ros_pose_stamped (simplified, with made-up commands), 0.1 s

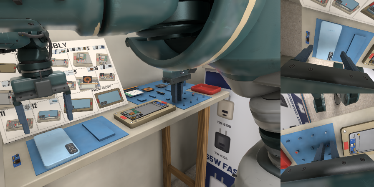R 344 -115 19, 0 0 -100, -1 100 0, 19. L 362 341 74, 0 0 -100, 1 -100 0, 92. Base. Camera -116 395 271, 77 -56 -31, -60 -80 -6
right_pose: {position: {x: 0.3442, y: -0.1147, z: 0.0186}, orientation: {x: 0.005, y: -1.000, z: 0.001, w: 0.001}}
right_gripper: {position: 0.0190}
left_pose: {position: {x: 0.3617, y: 0.3407, z: 0.0740}, orientation: {x: -1.000, y: -0.003, z: -0.001, w: 0.002}}
left_gripper: {position: 0.0915}
base: {forward: 0.0000, left: 0.0000, turn_left: 0.000}

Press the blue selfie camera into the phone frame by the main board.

right_pose: {position: {x: 0.3442, y: -0.1148, z: 0.0181}, orientation: {x: 0.005, y: -1.000, z: 0.001, w: 0.001}}
